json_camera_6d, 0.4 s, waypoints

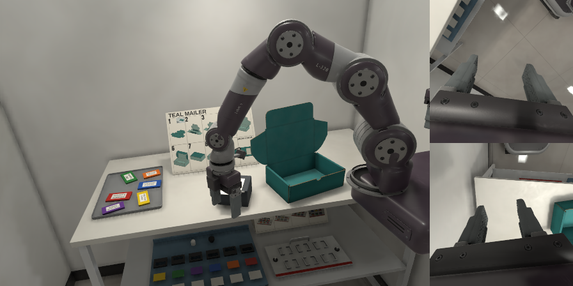R 752 -66 942, 9 91 40, -93 22 -31, 50. L 32 184 803, 8 91 41, 63 27 -73, 75. Base. Camera 659, -9 -91 -41
{"right": {"position": [0.752, -0.066, 0.942], "rotation": [0.368, 0.347, -0.863, -0.926, 0.222, -0.306], "gripper": 0.050}, "left": {"position": [0.032, 0.184, 0.803], "rotation": [0.769, -0.319, 0.554, 0.634, 0.265, -0.727], "gripper": 0.075}, "base": [0.000, 0.000, 0.000]}

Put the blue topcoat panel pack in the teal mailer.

{"right": {"position": [0.751, -0.066, 0.942], "rotation": [0.368, 0.347, -0.863, -0.926, 0.222, -0.305], "gripper": 0.050}, "left": {"position": [0.031, 0.184, 0.803], "rotation": [0.769, -0.321, 0.553, 0.633, 0.264, -0.727], "gripper": 0.075}, "base": [0.013, 0.085, -0.100]}
